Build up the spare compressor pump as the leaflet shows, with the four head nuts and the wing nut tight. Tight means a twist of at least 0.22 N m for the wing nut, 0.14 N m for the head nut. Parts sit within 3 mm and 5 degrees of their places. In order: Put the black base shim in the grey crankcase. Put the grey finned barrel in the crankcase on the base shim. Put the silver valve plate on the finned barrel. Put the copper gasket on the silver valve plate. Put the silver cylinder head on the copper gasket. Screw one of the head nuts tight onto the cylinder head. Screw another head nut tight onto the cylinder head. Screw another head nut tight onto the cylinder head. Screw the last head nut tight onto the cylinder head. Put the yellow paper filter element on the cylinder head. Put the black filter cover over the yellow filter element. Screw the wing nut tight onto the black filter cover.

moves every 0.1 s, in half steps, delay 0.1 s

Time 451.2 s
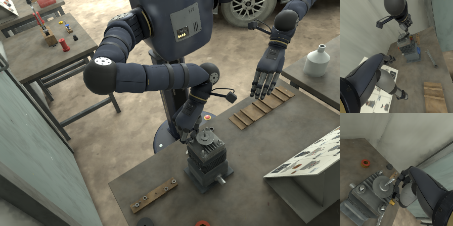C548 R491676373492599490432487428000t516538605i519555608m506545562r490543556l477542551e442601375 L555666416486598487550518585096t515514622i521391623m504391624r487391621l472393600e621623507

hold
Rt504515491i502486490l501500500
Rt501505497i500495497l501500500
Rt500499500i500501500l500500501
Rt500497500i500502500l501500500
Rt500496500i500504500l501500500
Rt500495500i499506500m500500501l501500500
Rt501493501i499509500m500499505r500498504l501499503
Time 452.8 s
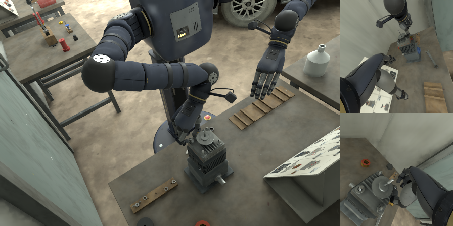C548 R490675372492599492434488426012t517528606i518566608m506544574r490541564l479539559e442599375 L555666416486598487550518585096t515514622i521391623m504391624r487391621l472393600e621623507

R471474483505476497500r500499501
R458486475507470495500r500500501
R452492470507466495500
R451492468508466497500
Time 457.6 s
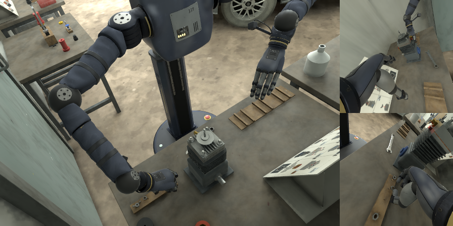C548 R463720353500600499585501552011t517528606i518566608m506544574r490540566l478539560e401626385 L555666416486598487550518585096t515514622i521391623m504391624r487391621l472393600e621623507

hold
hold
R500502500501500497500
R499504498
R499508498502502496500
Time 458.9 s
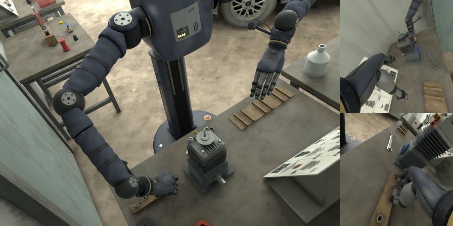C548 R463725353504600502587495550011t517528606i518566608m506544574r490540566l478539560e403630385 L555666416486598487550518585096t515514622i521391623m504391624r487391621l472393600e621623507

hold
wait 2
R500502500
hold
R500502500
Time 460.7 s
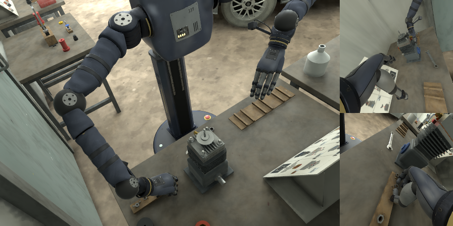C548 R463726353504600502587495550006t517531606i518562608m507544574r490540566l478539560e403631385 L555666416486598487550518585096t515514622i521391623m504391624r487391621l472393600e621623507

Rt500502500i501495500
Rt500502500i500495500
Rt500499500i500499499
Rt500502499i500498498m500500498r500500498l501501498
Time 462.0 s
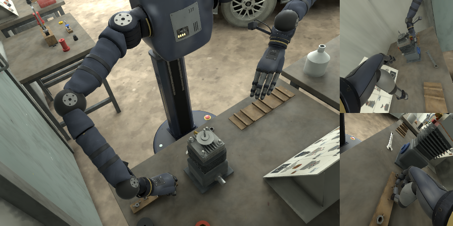C548 R463726353504600502587495550002t518534606i519558608m507544567r490540559l479540554e403631385 L555666416486598487550518585096t515514622i521391623m504391624r487391621l472393600e621623507

R500498500
R498496501m500501499r499501499l500501499
R498490501
R500484500
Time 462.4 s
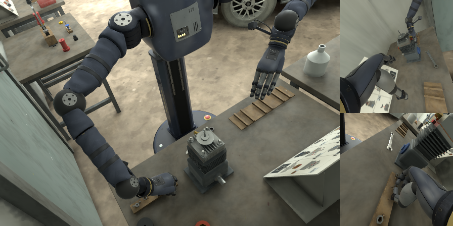C548 R463726353504600502587495550002t518534606i518558608m507544565r490541557l478541552e403631385 L555666416486598487550518585096t515514622i521391623m504391624r487391621l472393600e621623507

R500482500
R500482500
R499480498
R501478497
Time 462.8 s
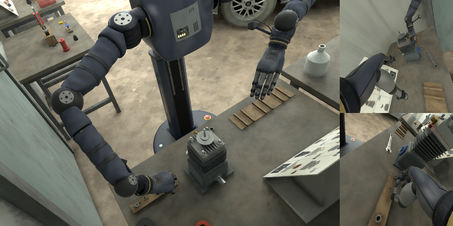C548 R463722353504600502587495550002t518534606i518558608m507545564r490542557l478542552e401629385 L555666416486598487550518585096t515514622i521391623m504391624r487391621l472393600e621623507

R504476499
R507476500500498500500
R509468499500494500500
R509456496500492500500
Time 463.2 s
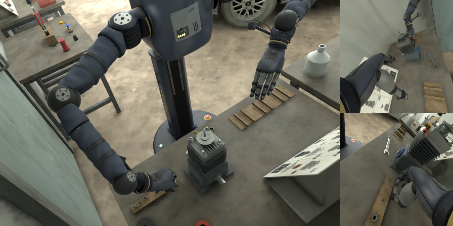C548 R464717353504600502586495550002t518534606i518558608m507545564r490542557l478542552e400627386 L555666416486598487550518585096t515514622i521391623m504391624r487391621l472393600e621623507

R511442495500488500500e502476496
R515432494500486500500
R520426494500486500500
R520426494501486502500
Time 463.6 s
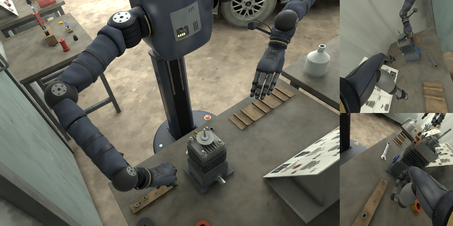C548 R466705352504600502582495557002t518534606i518558608m507545564r490542557l478542552e400622385 L555666416486598487550518585096t515514622i521391623m504391624r487391621l472393600e621622507

R519428492501484502500e513474491
R520428491502484499500
R528432491502484499500
R536440492500480500500
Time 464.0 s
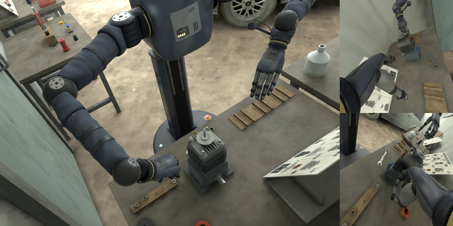C548 R471689350504600503575495566002t518534606i518558608m507545564r490542557l478542552e402618384 L555666416486598487550518585096t515514622i521391623m504391624r487391621l472393600e621623507

R549450493500476500500
R560460492501476502500e568482472
R568464492501476502500
R570462493500474500500t499503498
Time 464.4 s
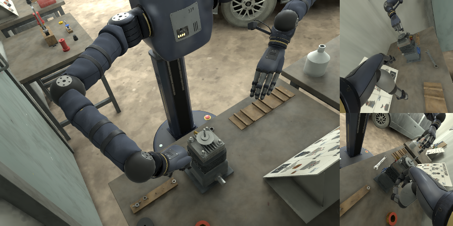C548 R481678348504600504563495578002t518534606i518558608m507545564r490542557l478542552e413614379 L555666416486598487550518585096t515514622i521391623m504391624r487391621l472393600e621623507

R568460497500474500500
R563464500500474500500
R562470506500476500500e574486490
R561480518500478500500
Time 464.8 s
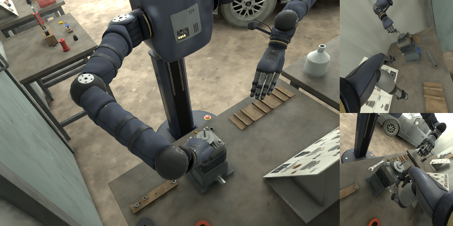C548 R495670347503600505546495589002t517534606i518558608m507545564r490542557l478542552e430612374 L555666416486598487550518585096t515514622i521391623m504391624r487391621l472393600e621624507

R560492534498478501500
R556502546498478501500
R551504552499482498500e532494500
R543506558499486498500
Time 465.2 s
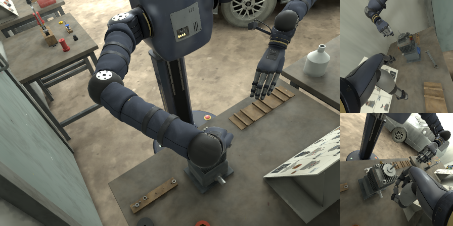C548 R509667354501600504531495595002t517534606i518558608m507545564r490542557l478542552e442611373 L555666416486598487550518585096t515514622i521391623m504391624r487391621l472393600e621623507

R530508557500492500500
R515514550502496499500
R502520535
R497520517
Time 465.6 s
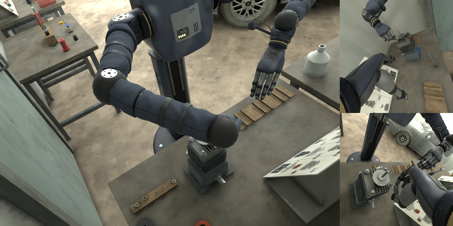C548 R516669366501600504523496597002t517534606i518558608m507545564r490542557l478542552e444610373 L555666416486598487550518585096t515514622i521391623m504391624r487391621l472393600e621623507

R497514507
hold
hold
hold
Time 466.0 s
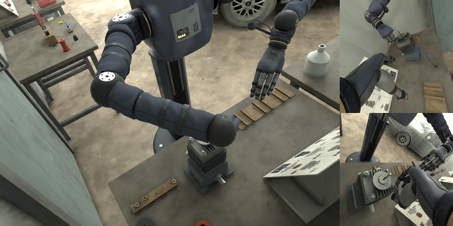C548 R515672368502600505523495597002t517534606i518558608m507545564r490542557l478542552e443612373 L555666416486598487550518585096t515514622i521391623m504391624r487391621l472393600e621623507

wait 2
R499502498499500503500
R499502498497500507500
R499502498496500508500
R498502497496500508500
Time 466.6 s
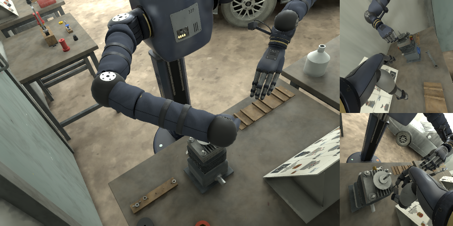C548 R515673368500600504524496597002t517534606i518558608m507545564r490542557l478542552e444612373 L555666416486598487550518585096t515514622i521391623m504391624r487391621l472393600e621623507

R496504498497500507500
R497504499498500504500
R500502500
R500502500
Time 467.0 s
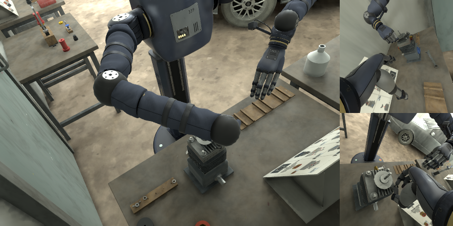C548 R514674367495600502524500597002t517534606i518558608m507545564r490542557l478542552e445611373 L555666416486598487550518585096t515514622i521391623m504391624r487391621l472393600e621623507

R500502500
R500502500
R500502500
R502504499
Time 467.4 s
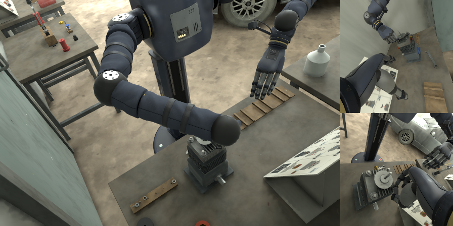C548 R514674367495600501524500597002t517534606i518558608m507545564r490542557l478542552e445611373 L555666416486598487550518585096t515514622i521391623m504391624r487391621l472393600e621623507

R500500500t501503499i501495498
hold
Rt500502500i500498500
Rt500502500i500498500
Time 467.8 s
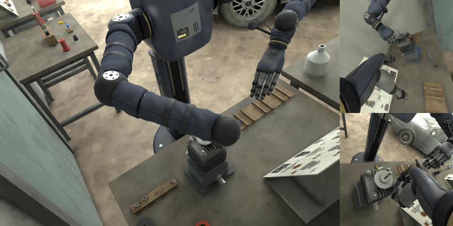C548 R514674367495600501524500597000t518537605i519553606m507545564r490542557l478542552e445611373 L555666416486598487550518585096t515514622i521391623m504391624r487391621l472393600e621623507

hold
Rt500502500i500498500
Ri500498500
Rt500501500i500501500m500500502r500500501l501499501
Rt500496501i499506501m500501504r500500503l500499501
R502500499t500493502i499511501m500499505r500499507l500499504
Rt500492501i499510501m499499507l500499504
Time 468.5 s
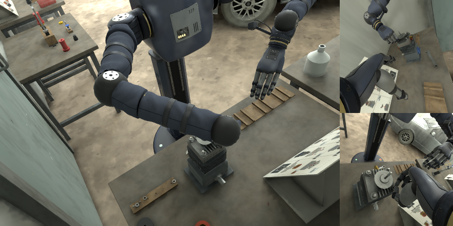C548 R514674367495600501524500597000t518537606i519555607m507545567r490542559l478541553e445611373 L555666416486598487550518585096t515514622i521391623m504391624r487391621l472393600e621623507

R500500500t500495500r500499505
Rm500500504r500499503l500499504
hold
hold
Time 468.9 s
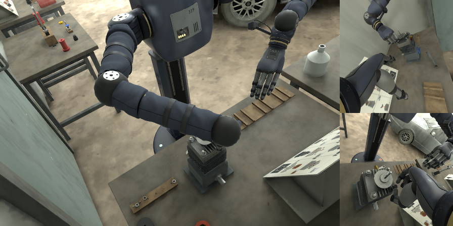C548 R514674367495600501524500597008t518530606i518563608m506544573r490540566l479539558e445612373 L555666416486598487550518585096t515514622i521391623m504391624r487391621l472393600e621623507

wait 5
R500502500498500497500
R501504502498500494500
R499506503498500494500
R498506501498500494500
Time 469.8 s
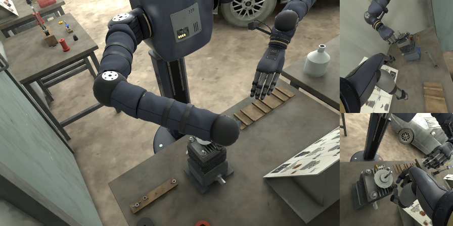C548 R515675367497600500524500597008t518530606i518563608m506544574r490540566l478539559e444612373 L555666416486598487550518585096t515514622i521391623m504391624r487391621l472393600e621623507

hold
R500500500499500498500
hold
hold
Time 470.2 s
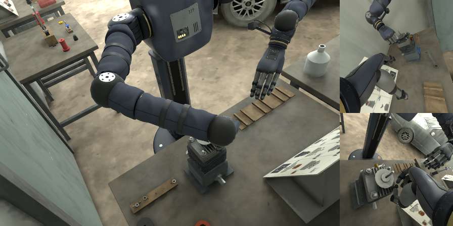C548 R515675367500600499524501597008t518530606i518563608m506544574r490540566l478539559e443612373 L555666416486598487550518585096t515514622i521391623m504391624r487391621l472393600e621623507

Rt500504500i500496500
Rt500505500i500495500
Ri500495500
Ri501495500
Rt500498499i500499499
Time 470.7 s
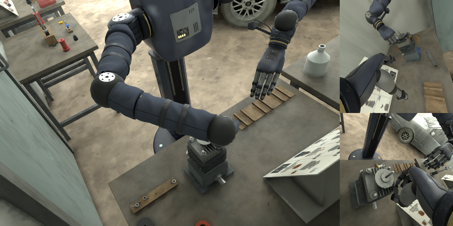C548 R515675367500600499524501597002t517534607i518559609m506544574r490540566l478539559e443612373 L555666416486598487550518585096t515514622i521391623m504391624r487391621l472393600e621623507

Rt501501498i501497497m500500499r500500499l501500499
Rt501503498i501496497m500500497r500500497l501500497
Rt500503499
Rt500503499i501495498m500500497r500500497l501500497
Rm500500497r500500497l500500498
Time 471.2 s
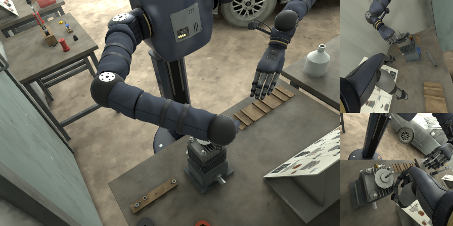C548 R515675367500600499524501597002t518534605i519559608m507544571r490540563l479539557e443612373 L555666416486598487550518585096t515514622i521391623m504391624r487391621l472393600e621623507

Rm500500497l500500498
Rm500500497r500501497l500500498
hold
Rm500500497r500501497l500501498
hold
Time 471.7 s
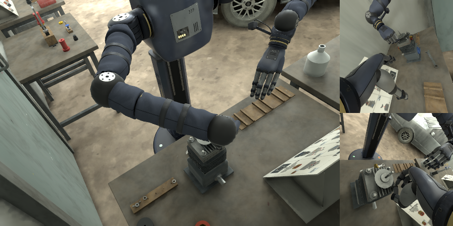C548 R515675367500600499524501597002t518534606i519559608m507544567r490541559l479539554e443612373 L555666416486598487550518585096t515514622i521391623m504391624r487391621l472393600e621623507

Rm500500497r500501498
Rm500501498l500501499
hold
Rm500501499r500501499l500501499
hold
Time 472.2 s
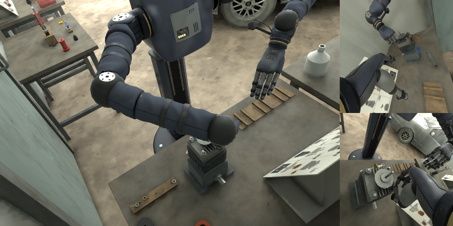C548 R515675367500600499524501597003t518534606i519559608m507545563r490542556l478541551e443612373 L555666416486598487550518585096t515514622i521391623m504391624r487391621l472393600e621623507

hold
Ri500499499m500500501r500499501l500499501
Rt500498500i500504500m500499503r500499502l500499502
Rt499498500i501505500r500499503l500499502
Rt496498500i504503500m500500503r500500503l501500502
Rt492500500i507499500l501500502
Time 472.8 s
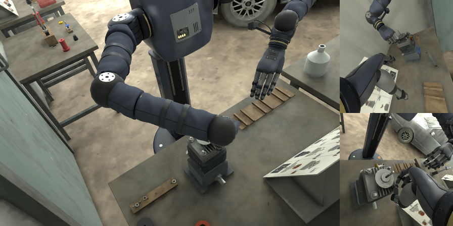C548 R515675367500600499524501597006t517533605i520563608m507544565r490541559l478540553e443612373 L555666416486598487550518585096t515514622i521391623m504391624r487391621l472393600e621623507

Rt491502500i509497500m500500502r500500502
Ri506496500l500500501
Rt498504500i501495500m500500502l500500501
Rt503506499i497493498r500500501
